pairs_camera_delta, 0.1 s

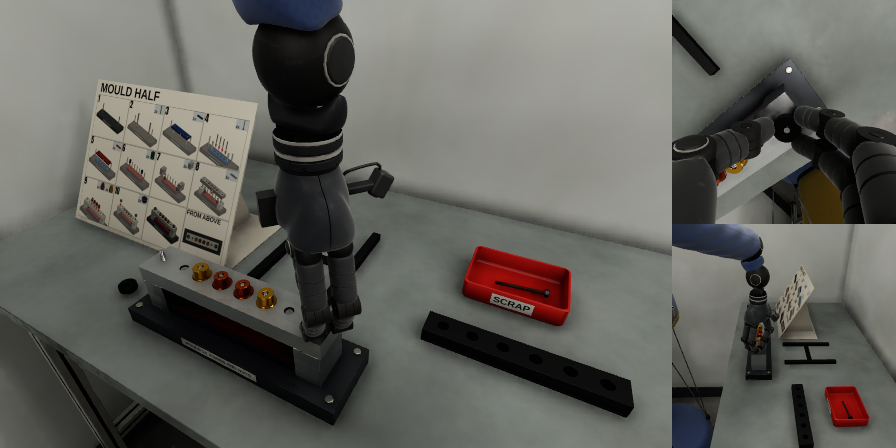R -23 93 431, 1 84 54, 34 51 -79, 16, tips 0 -20 176, 15 19 177, -15 19 178. Base. Camera 435, -1 -84 -54

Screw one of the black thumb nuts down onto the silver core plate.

position x=+1 y=+0 z=+0 rotation rx=+0.1 ry=+20.6 rz=+13.3 grip=-15 thumb thumb_x=+0 thumb_y=+14 thumb_z=-5 index index_x=+0 index_y=-9 index_z=-3 middle middle_x=+0 middle_y=-10 middle_z=-3 | base forward=+0 left=+0 turn_left=+0.0
